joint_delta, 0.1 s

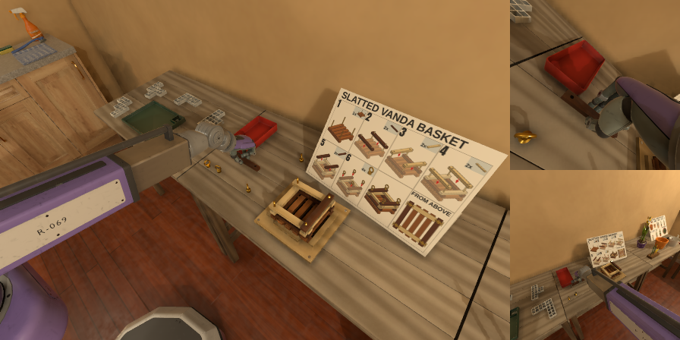R joints 5 74 137 -3 -37 5, 756 -49 827, 0 0 -100, 99 -14 0, 15, tips 15 32 122, 24 63 123, 6 62 124, -8 30 74, -18 31 66. Torso joints 697. Base. Camera 262 -527 1485, 51 45 -73, 54 -83 -14

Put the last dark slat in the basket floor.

R500511497501488498485t500504499i500499500m500497499r500500499l501500500
